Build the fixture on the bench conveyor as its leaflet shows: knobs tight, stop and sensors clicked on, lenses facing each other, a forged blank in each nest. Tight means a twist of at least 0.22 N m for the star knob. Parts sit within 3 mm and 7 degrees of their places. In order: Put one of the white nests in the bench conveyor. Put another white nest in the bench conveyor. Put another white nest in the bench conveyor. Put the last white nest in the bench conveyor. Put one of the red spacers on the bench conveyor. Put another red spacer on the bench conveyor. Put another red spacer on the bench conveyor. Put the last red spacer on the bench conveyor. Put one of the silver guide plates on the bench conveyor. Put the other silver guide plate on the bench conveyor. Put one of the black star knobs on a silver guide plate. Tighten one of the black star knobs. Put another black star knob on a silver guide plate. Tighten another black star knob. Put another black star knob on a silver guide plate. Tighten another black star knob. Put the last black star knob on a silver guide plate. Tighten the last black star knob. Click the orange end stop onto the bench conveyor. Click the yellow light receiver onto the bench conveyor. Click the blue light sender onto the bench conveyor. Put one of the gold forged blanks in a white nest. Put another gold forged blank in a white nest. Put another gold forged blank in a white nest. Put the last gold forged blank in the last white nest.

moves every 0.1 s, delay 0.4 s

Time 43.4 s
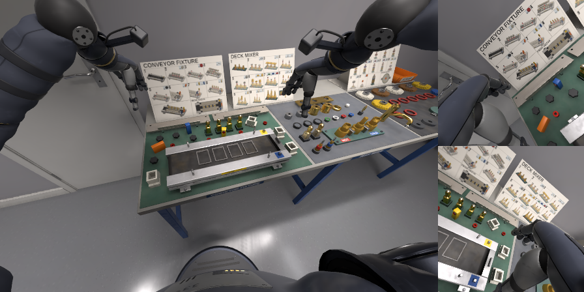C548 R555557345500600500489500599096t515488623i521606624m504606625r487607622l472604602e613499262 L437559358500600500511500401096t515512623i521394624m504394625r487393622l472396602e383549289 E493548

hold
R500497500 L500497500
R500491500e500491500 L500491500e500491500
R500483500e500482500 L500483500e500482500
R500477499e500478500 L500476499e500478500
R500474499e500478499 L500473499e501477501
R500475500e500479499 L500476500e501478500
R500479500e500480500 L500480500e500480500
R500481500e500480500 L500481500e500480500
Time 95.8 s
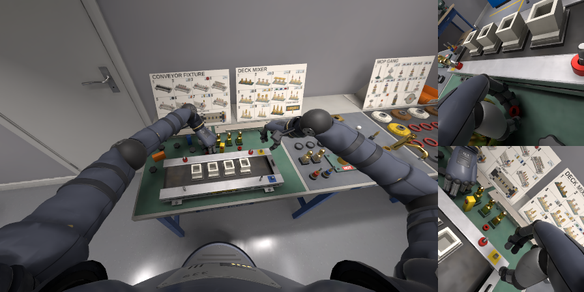C550 R557608344501600502462498592030t515524624i523569625m506569626r490540566l479539559e623579270 L485646363500600500422500562015t515468624i524438625m507439625r490458557l478459551e434582313 E500550

R526500490 L496461491500497500500
R515500494 L494458482500495500500t501493498
R506500497 L490462472499492500500
L487470463499490499500t501491498i499505499m499504499e449497482
L485480456499488499500t501490497m499504498e448500476
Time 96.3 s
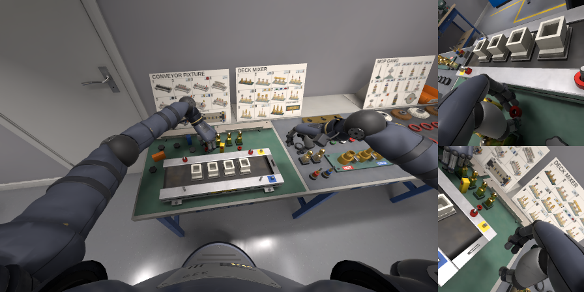C550 R575607336500600501460499592030t515524624i523569625m506569626r490540566l479539559e633565251 L484630360500600501420499560015t515469624i524438625m507439625r490457556l478458551e426578313 E500550

L485489453499488500500i499506498m500505498
L485496453499487500500
L485499454499487499500
L485501453499488499500
L485501454499488500500
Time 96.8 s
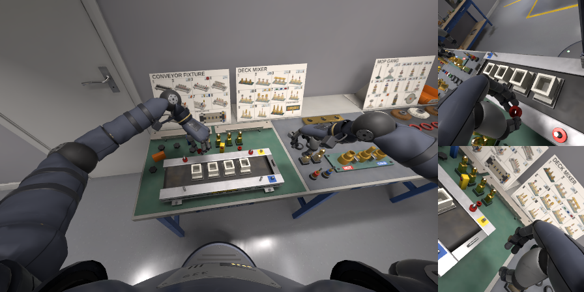C550 R576607336500600500460500592030t515524624i523569625m506569626r490540566l479539559e634563249 L477618341499600500410499544014t515468624i524438626m506440625r490457556l478459551e399578303 E500550

L486501458500488500500
L489503464500490500500
L492506475499494500500
L495507485499496500500
L498505493t501492498i499505499m499503499
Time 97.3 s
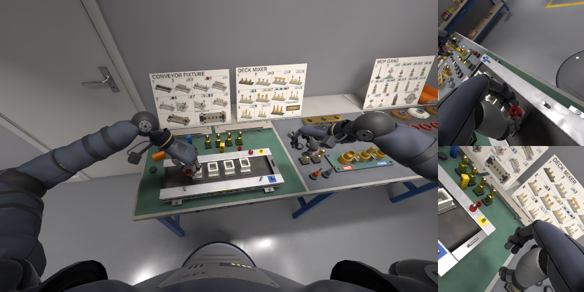C550 R576607336500600500460500592030t515524624i523569625m506569626r490540566l479539559e634563249 L468618314500600501402500520014t515469624i524438625m507440625r490457556l478459551e379578284 E500550

Lt501493498i499504499m500502499
Lm500502499
hold
hold
L500500502499500500500
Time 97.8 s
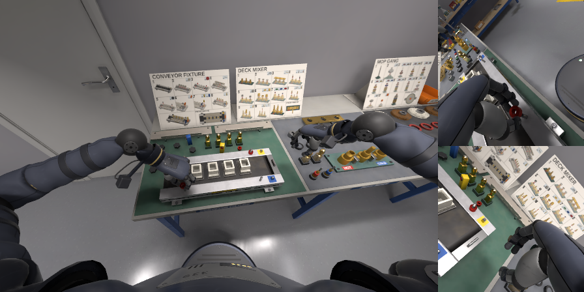C550 R576607336500600500460500592030t515524624i523569625m506569626r490540566l479539559e634563249 L466621308500600500401500514015t515469624i524438625m506440625r490457556l478459551e374577277 E500550

L499501502
L499503501499500499500
L500505500e499498500
L500508500500500500500
L500510500
L500511500
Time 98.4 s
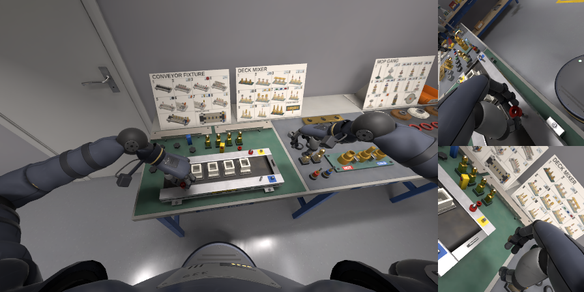C550 R576607336500600500460500592030t515524624i523569625m506569626r490540566l479539559e634563249 L466621309500600499401500515015t515469624i524438625m506440625r490457556l478459551e374577277 E500550

L500511500
L500512500
L500511500
L500509500
L500506500
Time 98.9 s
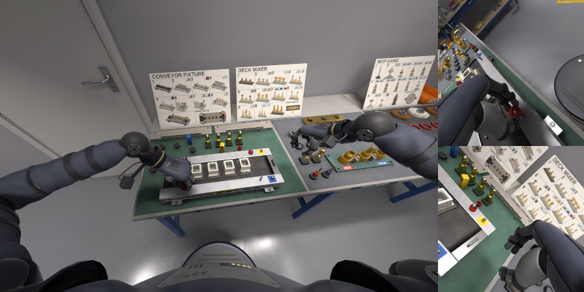C550 R576607336500600500460500592030t515524624i523569625m506569626r490540566l479539559e634563249 L466626309500600498401500515015t515469624i524438625m506440625r490457556l478459551e374578277 E500550

L500503500
hold
hold
R496500503500504500500t500499500i500502500m500502500 Lt500497499i500502499m500501499
R491500506499509500500 L500500500t500499500i500500501m500501500
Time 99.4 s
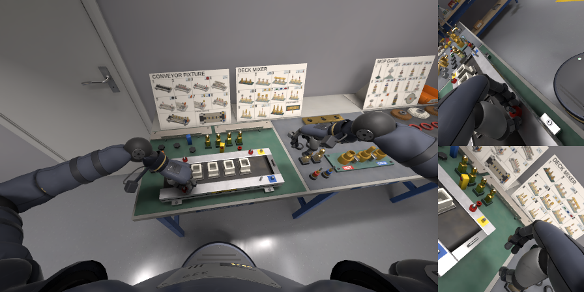C550 R576607336500600500460500592030t515524624i523569625m506569626r490540566l479539559e634563249 L466630309500600498401500515015t515469624i524438625m506440625r490457556l478459551e374580276 E500550

R482500512499518500500i500501500 Lt500501500i500498500m500498500
R474500517500527500500t500499500 Lt500503500i500497500m500497500
R468501522500533499500 Lt500504500i500496500m500496500
R464501525500537499500 L499499500t500499500i500501500m500501500
R462504525500539499500 L499494500t500507500i500492500m500491500r500501502l500501501
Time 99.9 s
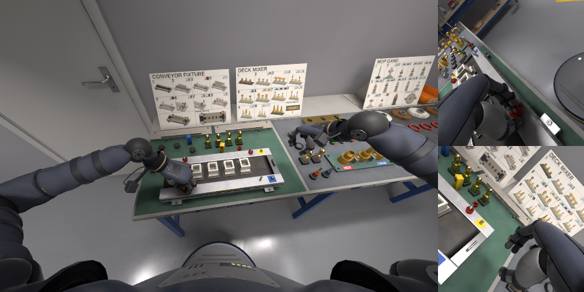C550 R572607339500600499474501597033t515523624i523571625m506571626r490540566l479539559e631569255 L466630309500600499401500515017t515470624i524437626m506439625r490457556l478459551e374580277 E500550

R462510525500540499500e440524557 L499488502500499500500t500516500i500484499m500483500r500501504l501503503
R462520525501540499500e436520548 L498479510500494500500t500521500i500479499m500477500l501502505
R462527524500539499500e434516540 L496473520500488500500i500485500r500501506
R461533523499539500500e442494540 L493477532500481500500m500492500l500500502
R462535524500539500500e447475540 L490486543500474500500r500501505l500500502
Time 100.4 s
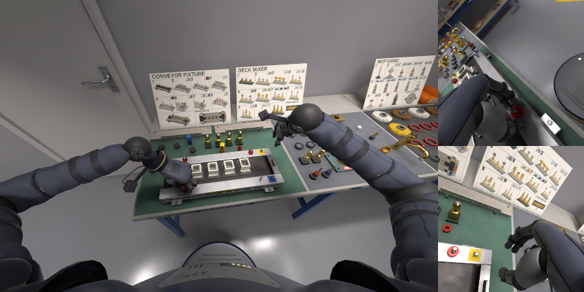C550 R552611353499600499549501587033t515523624i523571625m506571626r490540566l479539559e607587286 L466627310500600498401500513043t515482624i524423625m506424625r490458559l478461553e374579276 E500550

R467534524501537499500e443480532 L489494550500470500500r500500502
R470533521501533499500e440491521 L489498552501469500500r500500502l501500502
R478530515500525500500e451493512 L489500552501469500500
R486526509501516500500e466493507 L489499552501469500500l500500502
R494518505501508500500e482497503 L490499552501469501500
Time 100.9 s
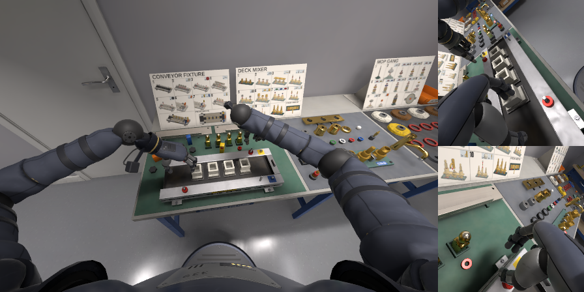C550 R533629367500600499594501534033t515523624i523571625m506571626r490540566l479539559e575584307 L461618331500600498405500469066t515494624i524412625m506412625r490460565l478461557e374575279 E500550

R499511501 L490500552501469501500l500500501
R501505500 L489500552501469501500
L489501553501468501500
R500500500500500500500 L489503553501468501500
L489506552501469501500
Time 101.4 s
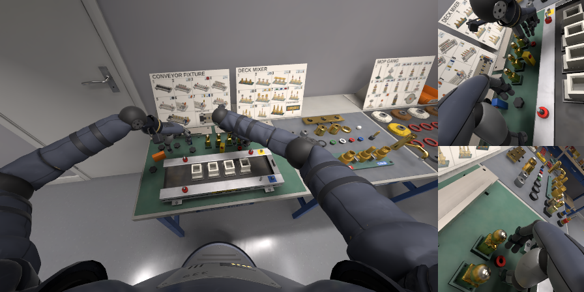C550 R527639370500600500599500513033t515523624i523571625m506571626r490540566l479539559e559582311 L456618357501600499434500425066t515494624i524412625m506412625r490460566l478461559e380576287 E500550

L490515550501470501500
L491524547501472501500e536505524
L493530537501478501500
L495530525501485501500
L497524512501492501500
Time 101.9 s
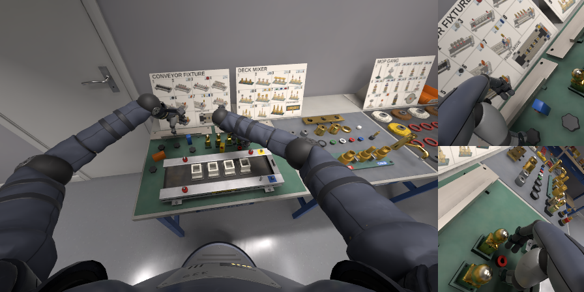C550 R527639370500600500599500513033t515523624i523571625m506571626r490540566l479539559e558582311 L450623389501600499492499400066t515494624i524412625m506412625r490460566l478461559e396579300 E500550

L499515504501497501500
L500507500
R500500500
hold
L500501500
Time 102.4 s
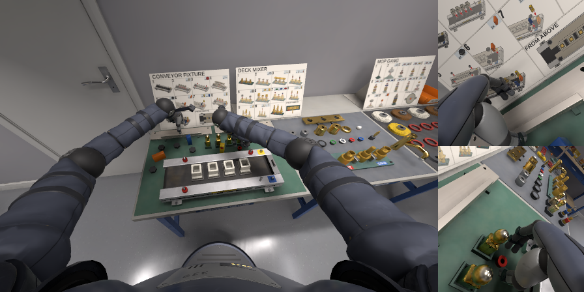C550 R527640370500600500599500513033t515523624i523571625m506571626r490540566l479539559e558582311 L448635398500600500512500401066t515494624i524412625m506412625r490460566l478461559e408583305 E500550

R500501500
R500506499
R500511499500501500500t500503500i500498500m500497500
R500513499t500504499m500497499
R500512500t500502500i500498500m500498500
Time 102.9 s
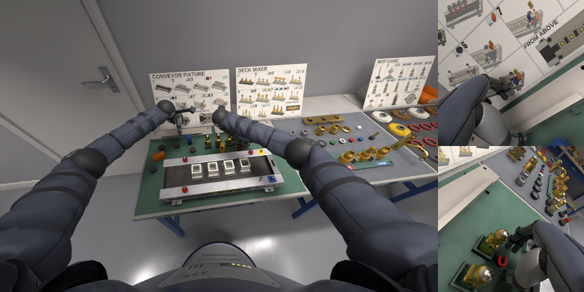C550 R527640371500600500599500513033t515523624i523571625m506571626r490540566l479539559e558582311 L448635398500600500512500401066t515494624i524412625m506412625r490460566l478461559e408583305 E500550

R501507500501500500500t500503500m500498500
Rt500498500m501500500
Rt500499500
Rt500503500i500496500m500496500
hold
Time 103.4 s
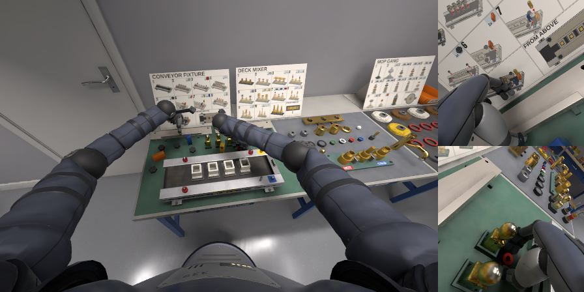C550 R527645370500600500599500512027t515526624i523568625m506568625r490540566l479539559e557584310 L448635398500600500512500401066t515494624i524412625m506412625r490460566l478461559e408583305 E500550

Ri500495500m500495500
Rt500504500i500495500m500495500
Rt500504500i500495500m500495500
Rt500504500i500495500m500495500
R500501500t500501500i500499500m500499500
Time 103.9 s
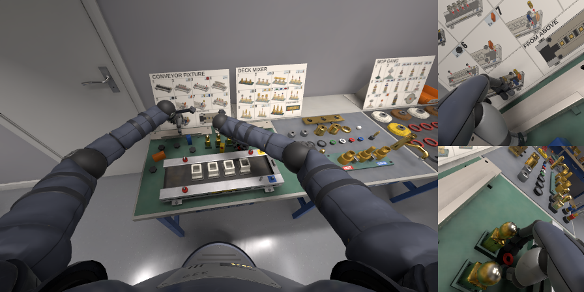C550 R527645370500600501599500512020t515528624i523564625m506563625r490540566l479539559e557585310 L448635398500600500512500401066t515494624i524412625m506412625r490460566l478461559e408583305 E500550

Rt500505498i500498499m500498498
Rt501510497i499497498m500496498r500500497l500501498
Rt501513496i499495498m499494497l501500497
R500499500t501512497r500500497l501500497
R501494500r500500497l501501498
R501487500m500495498r500500497l500500498
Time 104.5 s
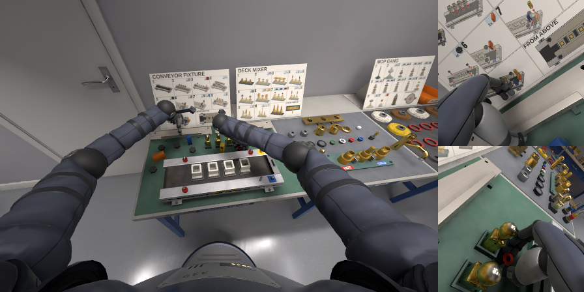C550 R527646370500600501599500512016t515530624i524560625m507561625r490540564l479539558e557585310 L448635398500600500512500401066t515494624i524412625m506412625r490460566l478461559e408583305 E500550

R500475498r500500497l500500498
R500463496500499500500e513481507
R503456487500496500500r500501497l500501498e525470509
R507456476500493500500e535461508
R511464464499490500500e541460503
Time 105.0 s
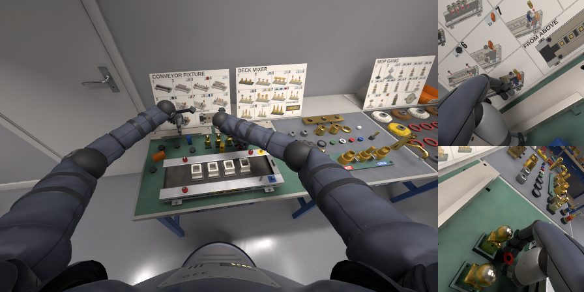C550 R527637370500600501599500512015t515531624i524560625m506561625r490540560l479539554e559583311 L448635398500600500512500401066t515494624i524412625m506412625r490460566l478461559e408583305 E500550

R513474455499488500500r499501498l500501498e541465498
R514485450499486500500e539468494
R515494448498485500500e534469492
R515498447498486500500r500502499e530467491
R514500448499486500500e522465491 Le500500500
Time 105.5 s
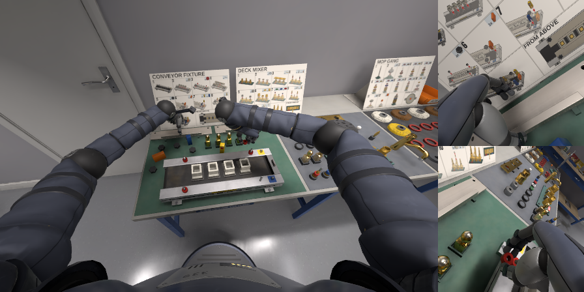C550 R531619355500600502596500527015t515531624i524560625m506561625r490541557l479541552e578564313 L448635398500600500512500401066t515494624i524412625m506412625r490460566l478461559e408583305 E500550

R513501451499486500500e516471492
R512503456498488500500e514486492
R509506468498492500500
R506508481499495500500
R502505492
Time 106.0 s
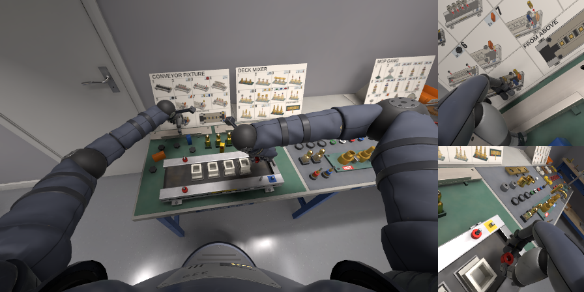C550 R539619325500600501584500554015t515531624i524560625m506561625r490543555l478541551e592548308 L448636398500600500512500401066t515494624i524412625m506412625r490460566l478461559e408584305 E500550

R500502497499499500500
hold
hold
R500502501501500499500
R500506501
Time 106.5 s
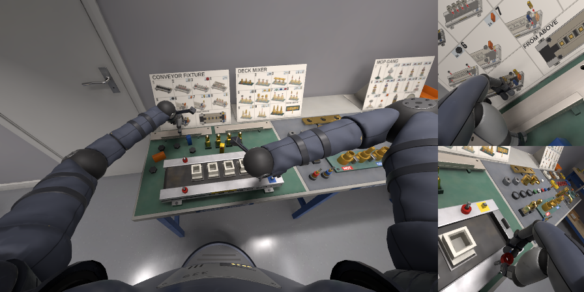C550 R540621317499600500580500560015t515531624i524560625m506561625r490543555l478541551e596548306 L448636398500600500512500401066t515494624i524412625m506412625r490460566l478461559e408583305 E500550

R500509500501500499500
R500511500
R500512499
R500512500
R500512500
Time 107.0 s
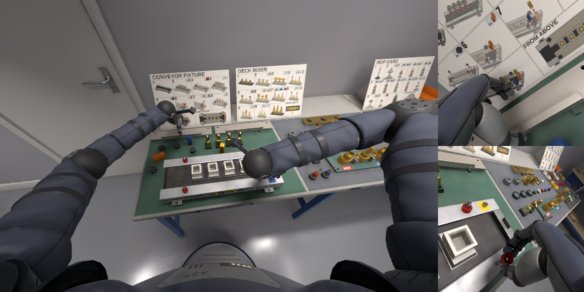C550 R541623318501600501580499560015t515531624i524560625m506561625r490543555l478541551e595550306 L448636398500600500512500401066t515494624i524412625m506412625r490460566l478461559e408583305 E500550

R500511500
R500509500
R500507500
hold
hold
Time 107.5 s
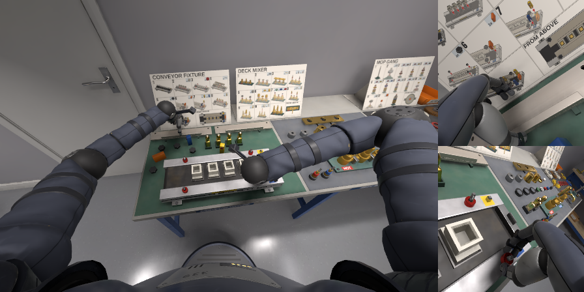C550 R541630318501600501580498560015t515531624i524560625m506561625r490543555l478541551e594554307 L448636398500600500512500401066t515494624i524412625m506412625r490460566l478461559e408583305 E500550

hold
Rt500505499i499497499m500498499 L500504500
Rt501500500i500500501m500499500 L500510500
R501500500t500498500i500502500m500501500 L501516500
Rt500497500i500503500m500503500 L501519500t500498500i500503500m500502500
Rt500497500i500504500m500504500 L501517500t501493500i499503500m500503500r500500499
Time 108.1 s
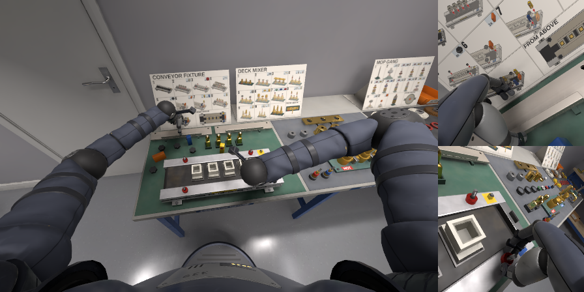C550 R540631318501600502580499560015t515531624i524561625m506561625r490543555l478541551e593555307 L448636398500600500512500401066t515494624i524412625m506412625r490460566l478461559e408584305 E500550

Rt500495500i500506500m500506500r500499502l500499501 L500512500t500496500i500503500m500503500r500501500
R500496500t500494500i500505500m500505500r500496503l501497503 L499506500t500495500i500505500m500505500r500501500
R500489500t500494500r500499505l501498505e500492500 Lt500501500m500505500r500500501
R500477501500499500500t500499500r500499504e503483500 Lt500501500i500505500m500505500r500499500
R501467504500497500500r500500506e506476496 Lt500493500i500503500m500503500
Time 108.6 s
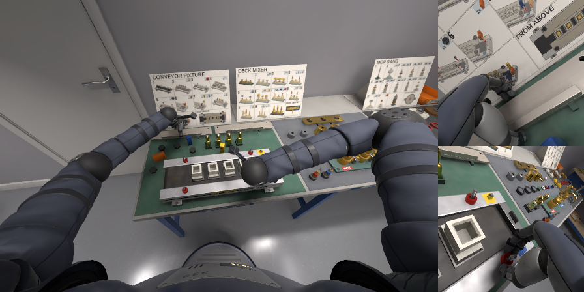C550 R541631318501600501580499560022t515528624i524565626m506565625r490543556l478541551e594555307 L448644398500600500512500401060t515490624i524415625m506415625r490460566l478461559e410587304 E500550

R507461514500491500500t500502500r500499505l500500502 Lt501476497i499509499m500508498r500500497l501499498
R513460525500484500500 Lt503462492i498516498m499515496r500500497
R521469535499474500500r500500502l500500502 Lt503460490i498518497m499517495r500500497l501500497
R528479540499467500500 Lt503460489i498521496m499520495r500500497l500500498
R533489536500463500500l501500502e550496448 Lr500500497l500500498
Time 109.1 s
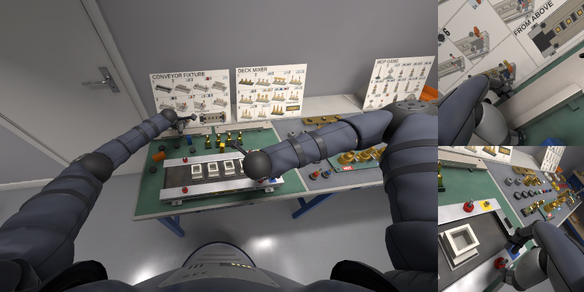C550 R542617321501600502576498565030t515523624i524569626m506569625r490540564l479539556e598544304 L448644398500600500512500401055t515489624i524419626m506419625r490460566l479461559e410587304 E500550

R535496528500461500500e545503445 Lr500500497l500500498
R535500517500462500500l500500501e539509444 Lr500500497l501499498
R535501507500464501500e533512444
R534501497500466501500 L500495500r500499497l500499498
R532500491501469500500 L500490500
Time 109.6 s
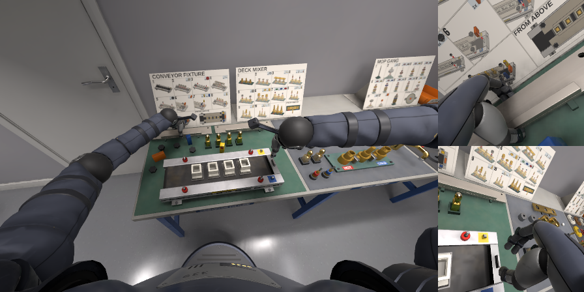C550 R555606337500600500532500595030t515524624i524569626m506569625r490540566l479539559e622538280 L448644398500600500512500401053t515487624i523419625m506419625r490460561l479460555e410587304 E500550

R525500489501476500500 L501478500500499500500
R517500491501484500500 L502465498r500499499l500499498
R509500494500491500500 L507455493e489482503
L514454485
L522460477r499499499
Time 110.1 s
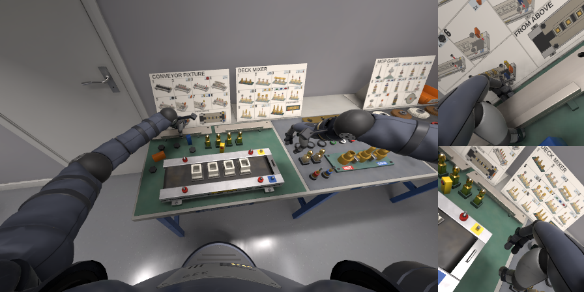C550 R574606337500600500467500594030t515524624i524569626m506569625r490540566l478539559e634545254 L448641398500600499512500401053t515487624i523419625m506419625r490459557l478459552e409586304 E500550

L530470469
L535481464
L537491462
L537497462
L537499462e510506502
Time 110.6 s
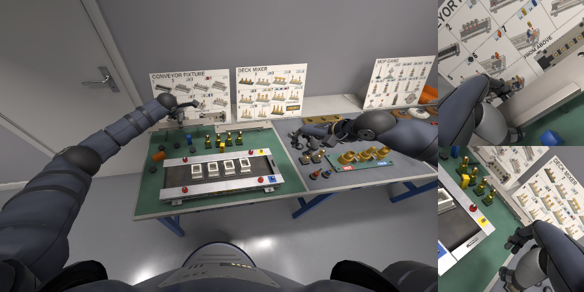C550 R577606336500600500459500591030t515524624i524569626m506569625r490540566l478539559e635546251 L456621390500600500513500401053t515487624i523419625m506419625r490458556l478458551e405580305 E500550

L538499461e513506504
L538498462e516507505
L537498462e519508505
L536498462e522508505
L534500464e523509504
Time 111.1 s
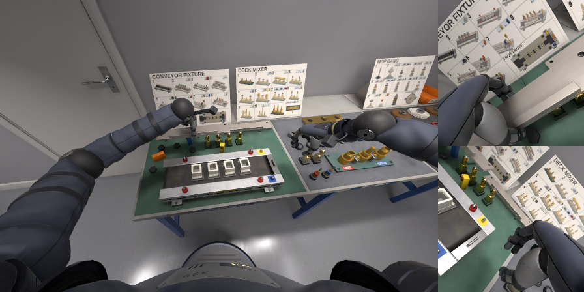C550 R577607336500600500459500591030t515524624i524569626m506569625r490540566l478539559e634546251 L475618369500600500513500401053t515487624i523419625m506419625r490458556l478458551e409584305 E500550

L531501468e524508504
L524503476e519507502
L515505484e512506500
L507504491e506503500
hold
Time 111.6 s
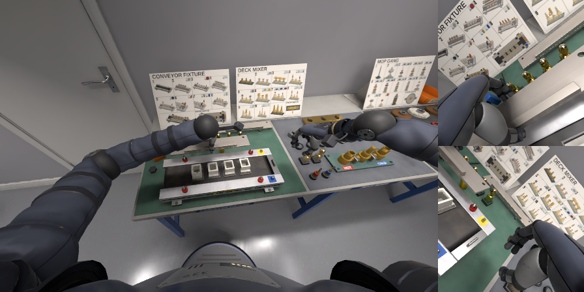C550 R576606336500600500459500591030t515524624i524569626m506569625r490540566l478539559e634546251 L494619349500600500513500401053t515487624i523419625m506419625r490458556l478458551e421588307 E500550

hold
L500498500
hold
L500499500
L500500500499501500500t502460489r500499500
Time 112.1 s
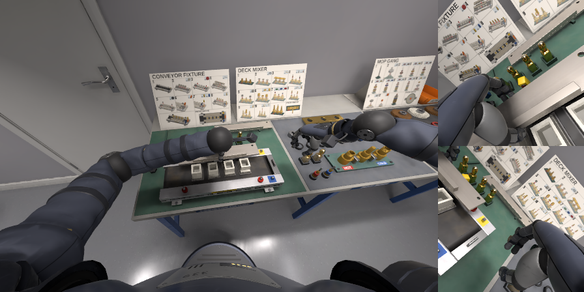C550 R577607336500600500459500591030t515524624i524569626m506569625r490540566l478539559e634546251 L500621343500600500513500401053t515487624i523419625m506419625r490458556l478458551e424590307 E500550

L500501500
L500501500500501501500
L500501499500501501500
hold
hold
hold
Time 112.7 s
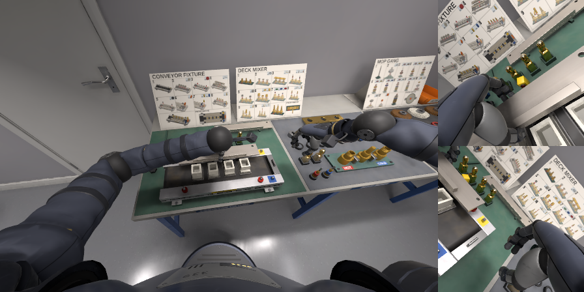C550 R576607336500600500459500591030t515524624i524569626m506569625r490540566l478539559e634546251 L500622343499600499511499401053t514487624i523419625m506419625r490457556l478458551e424590307 E500550

hold
hold
L500498500
L500500500500499499500
L500501500
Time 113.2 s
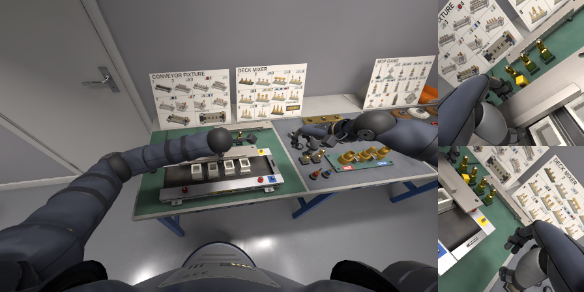C550 R576607336500600500459500591030t515524624i524569626m506569625r490540566l478539559e634546251 L500622343499600499511499401053t514487624i523419625m506419625r490457556l478458551e424590307 E500550

L500503499
L500503499
L500504500
L500504500
L500504499
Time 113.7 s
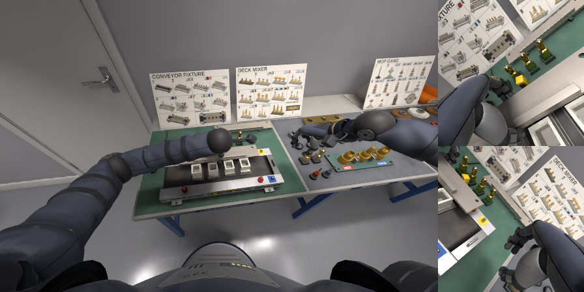C550 R576607336500600500459500591030t515524624i524569626m506569625r490540566l478539559e634546251 L500623343500600499512499401053t514487624i523419625m506419625r490457556l478458551e424591307 E500550

L500503499
L500503500
L500503500
L499504500
L500503500
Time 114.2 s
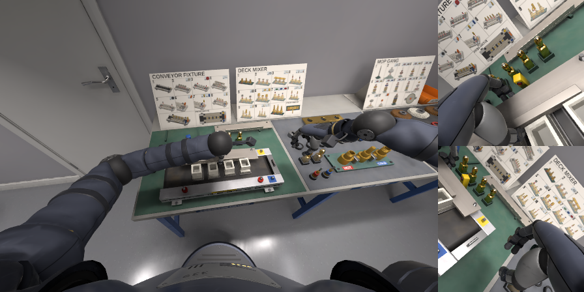C550 R576607336500600500459500591030t515524624i524569626m506569625r490540566l478539559e634546251 L500627343500600499512499401053t514487624i523419625m506419625r490457556l478458551e424592306 E500550

L500501499
L500500499
L500500499500500500500
hold
hold
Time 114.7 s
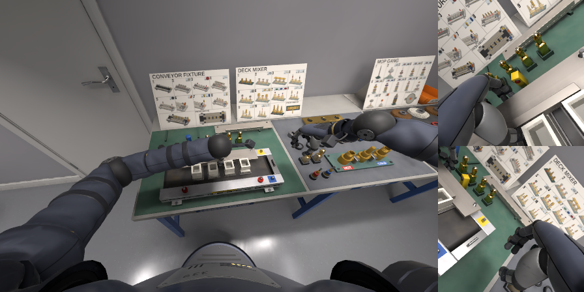C550 R576606336500600500459500591030t515524624i524569626m506569625r490540566l478539559e634546251 L500629343500600499512499401053t514487624i523419625m506419625r490457556l478458551e424593305 E500550

R497500505t500494500i500507500m500507500 L500500500t502473495i499513499m500513497
R493500512500501500500t500486500i500515500m500515500 Lt500494500i500503500m500503500
R486500523500503500500t500483500i500517500m500517500 Lt500501500i500499500m500499500
R480500534500504500500 Lt500502500i500498500m500498500
R476500541500505500500e478484549 Lt500502500i500497500m500497500
R474500544500506500500e474484549 L499499500t500505499i500495500m500495500r500501501l500500501
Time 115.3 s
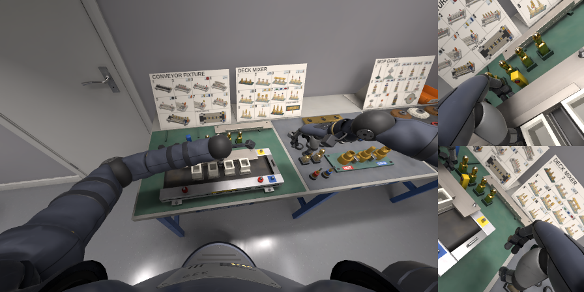C550 R575607339500600500460500592043t515518624i524576626m506576625r490540566l478539559e634545254 L500629343500600499512499401054t514488625i523419626m506419625r490457556l478458551e424594305 E500550

R474499546501506500500 L499495500t501508499i500493500m500493500r500502503l500502504
R473500546501505500500 L499489500t501496500i501504500m501505500r500503510l501503509
R474501545501505500500 L499479499t501492501i500511500m501511500
R474502545501506500500e463498539 L497473499500501500500t501488501i500511500e498487507
R474509545501506500500e460503537 L488477499500503500500t501494500i500501500m500502499r500500501l500500501e487487504
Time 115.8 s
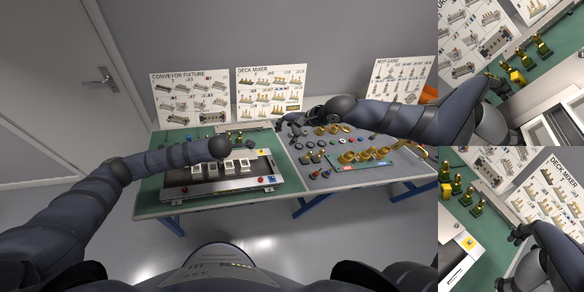C550 R563607361500600499469501595066t515506624i524587626m506587625r490540566l478539559e622538279 L500628343500600499512499401067t514494624i523412626m506412626r490458557l478459552e424593305 E500550

R475517544501505500500e459511535 L476485499500505500500t501482497i500506499m499507498r500499498l500499498
R476524542500505500500e457516532 L463493497500508500500t500498500i500502500m500501500r500499500l501500500
R477528540501505500500e457523528 L454498496500511500500t500491498i500508499m500507499r500500499l501500499
R478532538501505500500e455529524 L449500496500512500500t499506501i500499500m500498501r500500501l500500501
R480533536501504499500 L448500495500512500500i500498500
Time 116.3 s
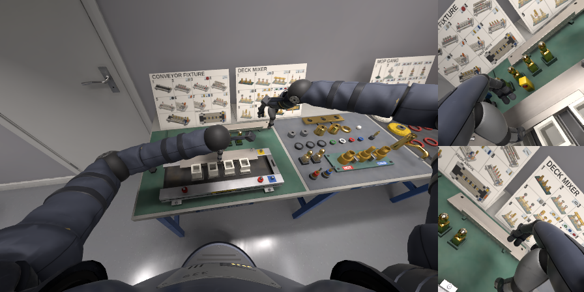C550 R550610384500600500478500597066t515506624i524587626m506587625r490540566l478539559e601539301 L496618343500600499509499400047t515484625i524421626m507422625r490460566l479461559e418588307 E500550

R484532529501504499500 L448500496500513500500r500500501
R489530521501503500500 L448500496500513500500t500503500
R496522511 L449500495500512500500
R500514504 L449502495500512500500e459473454
R502506501 L450509495500512499500
